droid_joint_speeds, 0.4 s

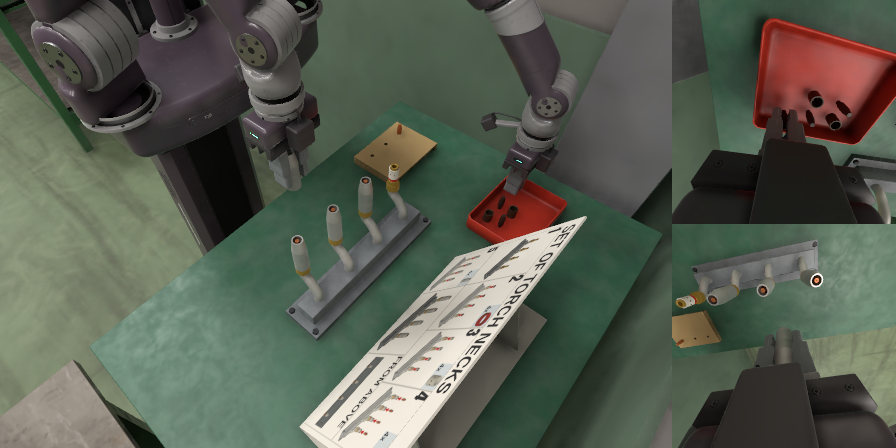R joints -20 3 29 116 0 32 20, 338 -85 1102, 0 0 -100, 0 -100 0, 25. L joints 13 71 10 59 0 40 -14, 560 308 894, -1 0 -100, -1 -100 0, 9. Torso joints 839. Base. Camera 714 -365 1581, -43 42 -80, 74 67 -5

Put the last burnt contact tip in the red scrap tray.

[0.00, 0.00, 0.00, 0.00, 0.00, 0.00, 0.00, 0.86, 0.00, 0.11, -0.02, -0.09, 0.00, 0.01, 0.00, 0.74, 0.000, 0.000, 0.000, 0.000]
